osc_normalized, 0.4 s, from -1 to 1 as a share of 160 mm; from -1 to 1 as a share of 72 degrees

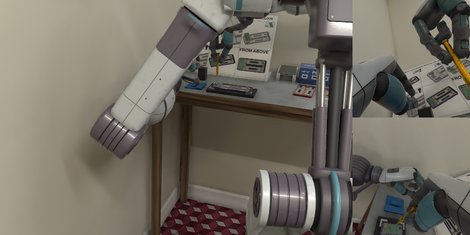R 614 254 947, 6 5 -100, 50 87 8, 0, tips 24 47 153, 26 69 155, 9 56 79. L 706 349 906, 88 -31 -36, -41 -10 -91, 0, tips 22 -45 154, 25 -71 155, 9 -55 93. Base. Camera -817 214 1254, 92 13 -37, 15 -99 3

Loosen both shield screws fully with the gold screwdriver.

[0.105, -0.027, -0.009, 0.004, -0.005, -0.007, 1.00, 0.000, 0.000, 0.000, 0.000, 0.000, 0.000, 0.000, 0.000, 0.000, 0.000, 0.000, 0.000, 0.000, 0.000, 0.000, 0.99, 0.000, 0.000, 0.000, 0.000, 0.000, 0.000, 0.000, 0.000, 0.000, 0.000, 0.000, 0.000]
